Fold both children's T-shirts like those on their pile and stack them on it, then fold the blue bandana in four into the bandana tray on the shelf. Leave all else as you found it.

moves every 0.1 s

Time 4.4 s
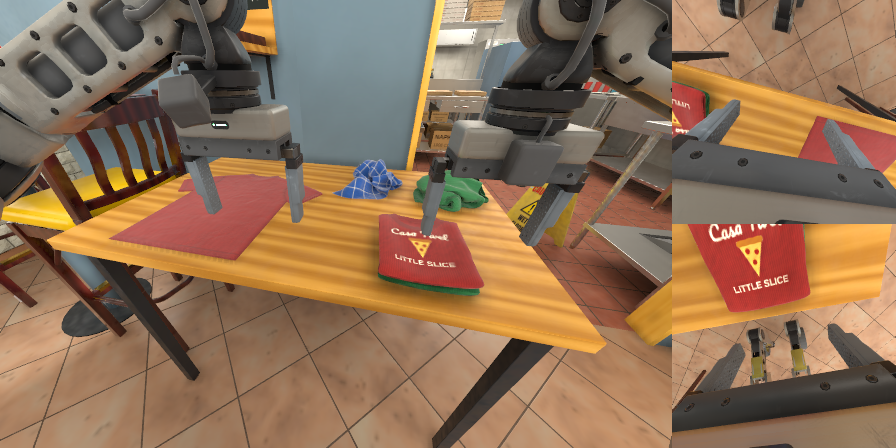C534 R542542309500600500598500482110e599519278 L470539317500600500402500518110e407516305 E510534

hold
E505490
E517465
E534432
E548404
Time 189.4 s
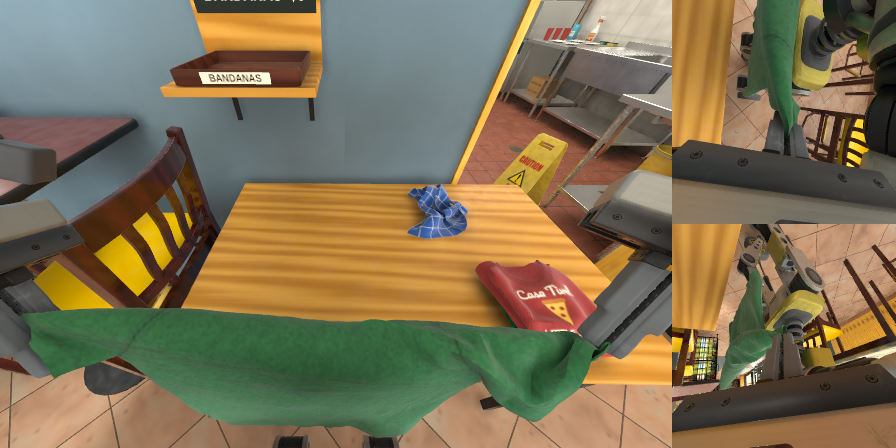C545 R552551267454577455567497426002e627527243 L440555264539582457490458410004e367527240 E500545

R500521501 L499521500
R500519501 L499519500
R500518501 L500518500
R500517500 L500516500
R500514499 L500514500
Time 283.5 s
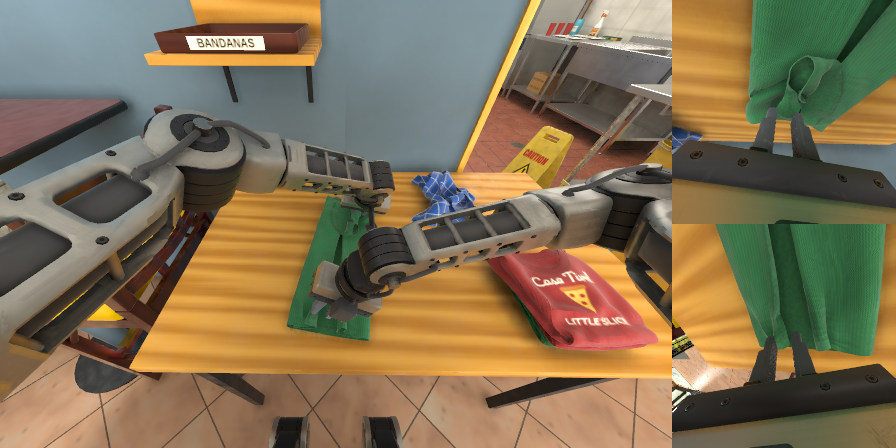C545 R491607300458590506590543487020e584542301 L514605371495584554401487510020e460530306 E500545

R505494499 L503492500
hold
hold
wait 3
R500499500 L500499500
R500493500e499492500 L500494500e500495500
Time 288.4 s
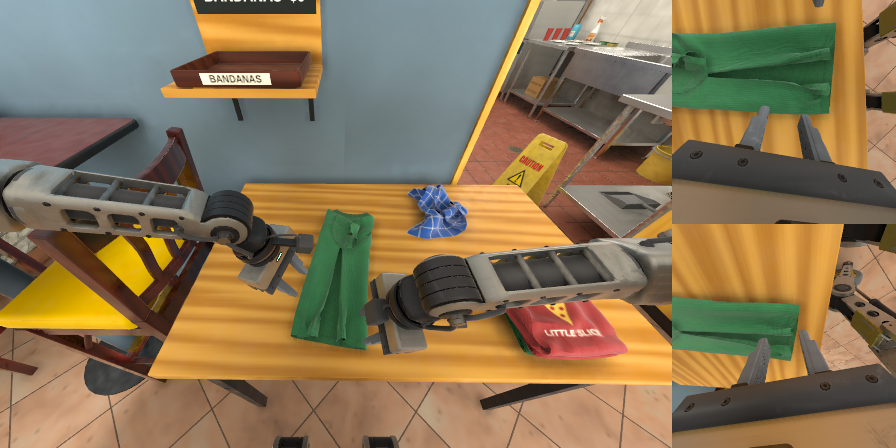C545 R512611293467594513508517402039e601552286 L478605313532594508466520408039e394529292 E500545

R497507500497507501500 L500511482496493499500
R497507499498507501500 L500512483496493499500
R497507499498507501500 L500512484497494499500
R496507499498506501500 L500513485497494499500
R495507499498506501500 L501512487497494499500
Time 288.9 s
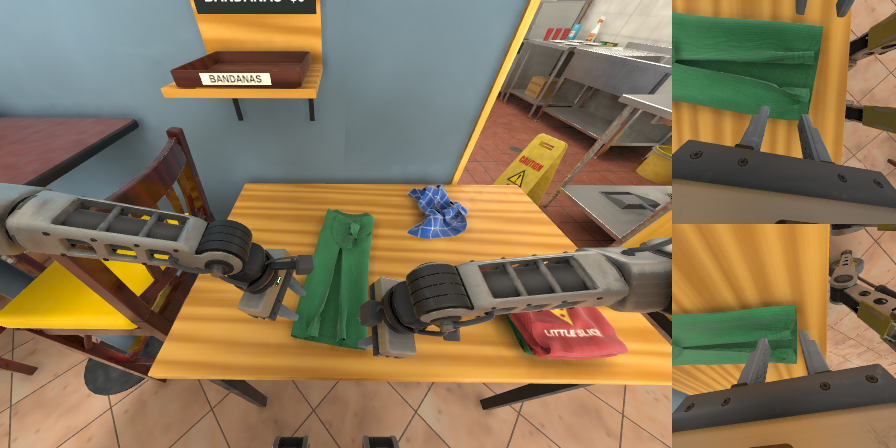C545 R510615293467594513495512401039e600555286 L478612304533594506478514403039e393534290 E500545

R495507500498505501500 L501512487497495499500
R496507500498505501500 L501511488497495499500
R496506500499505501500 L500510491497495499500
R497505500499504501500 L500509493498496499500e501504500
R498503500 L500506496e501501501
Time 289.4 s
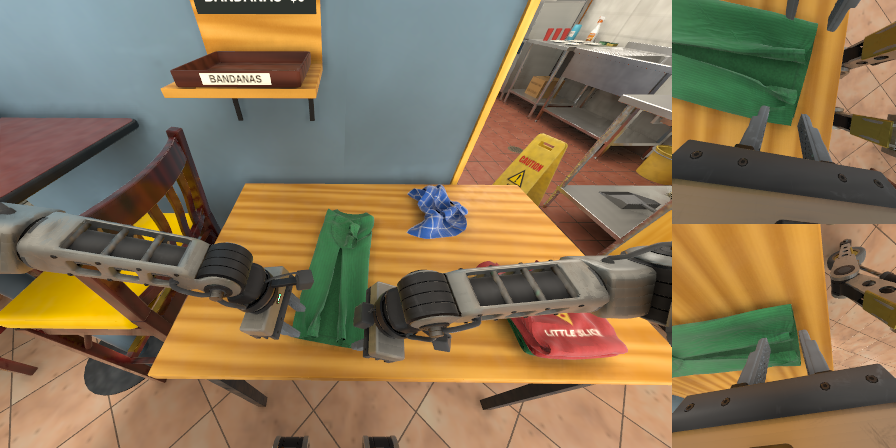C545 R508618293467593513486509401039e598559285 L478618298535594504487509401039e393538290 E500545

Le500501500
hold
R500500500
R500501500 L500501500
R500505500 L500505500
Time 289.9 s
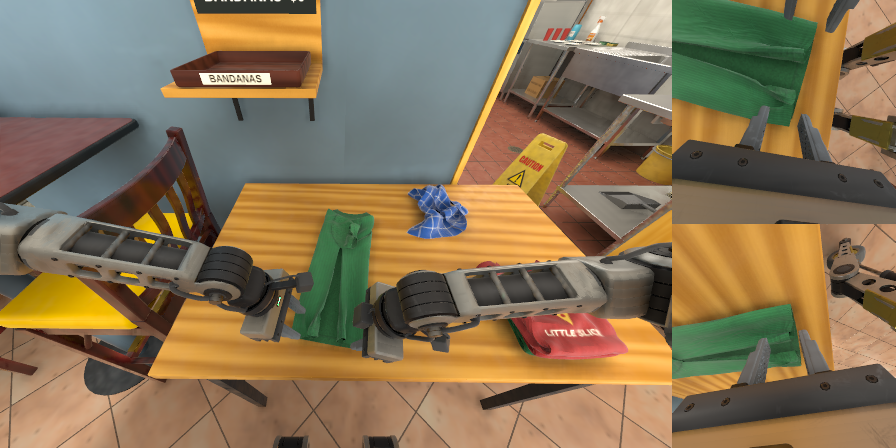C545 R508618293467593513485509401039e598559286 L478618298535594504488509401039e393538290 E500545

R499510500 L500510500
R499513501 L500514500
R500515501e498504500 L500515500
R500515500 L500514500
R500513500 L500511499
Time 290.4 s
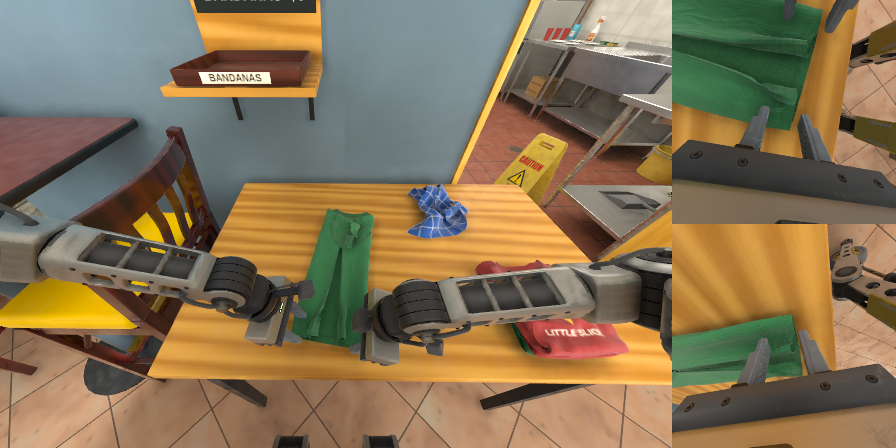C545 R507625293467593513485509401039e597561285 L478625298535594504488509401039e394542290 E500545

R500510499 L500509499
R500508500 L500508500
R501506500 L500507500
R501504500 L500505500
hold
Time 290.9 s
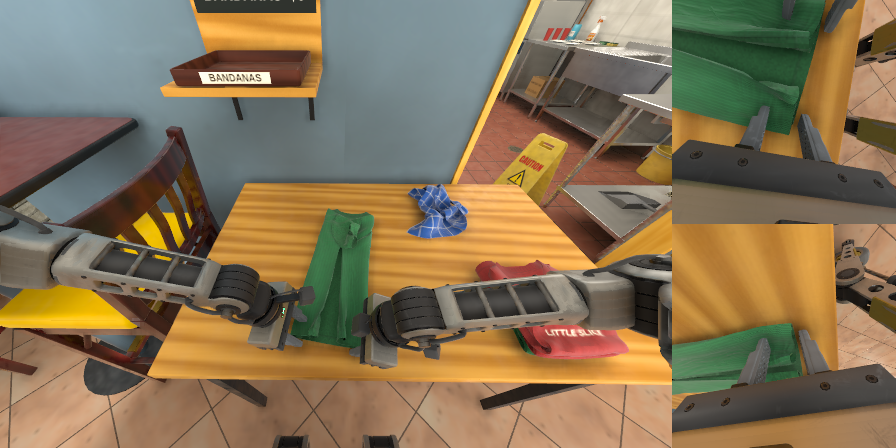C545 R508629293467593513486509401039e597563284 L478629297535594504488509401039e395545290 E500545

R500502500
hold
hold
R500502501500501500496 L500500501500500500496
R500502502500501500491 L500501502500500500491
R501501503 L500501503
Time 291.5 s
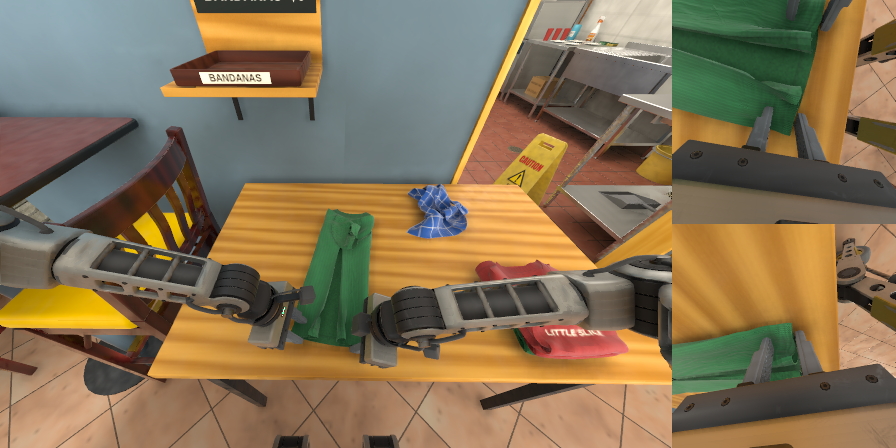C545 R508629293467593514485509402030e597563284 L478629298535594504487509401030e395545290 E500545

R501501503499500499492 L500500503500500500492
R501502503 L500500504
R500502502500500500497 L501500503500500500497
R501502503 L500500503
R501503503499500500493 L500501503500500500493
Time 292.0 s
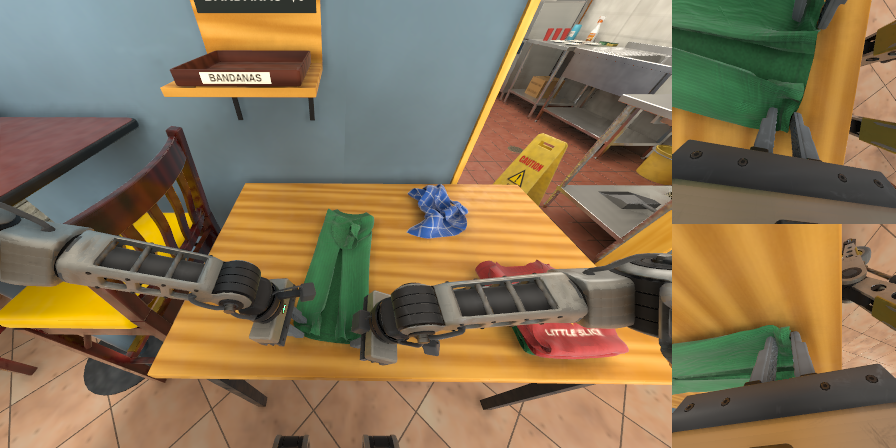C545 R508629295467593514485509402013e597563284 L478629299535594504487509401013e395545290 E500545

L500501503
R501503502500500500497 L501501502500500500497
R501503503 L501501503
R501503503500500499496 L500501502500500500497
R501503504 L500500503
